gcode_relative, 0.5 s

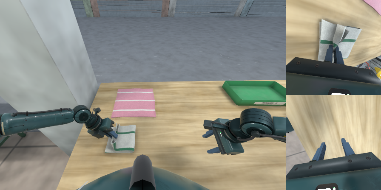R 327 -272 918, 18 15 -97, 98 -2 18, 51. L 404 147 835, 1 -47 -88, -1 -88 47, 7. Base. Head 0 42. Camera 113 0 1382, 74 0 -67, 0 -100 0

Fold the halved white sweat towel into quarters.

T2 G91 G1 X0.2 Y7.2 Z0.0 A0.0 B0.0 C0.0 S17.4
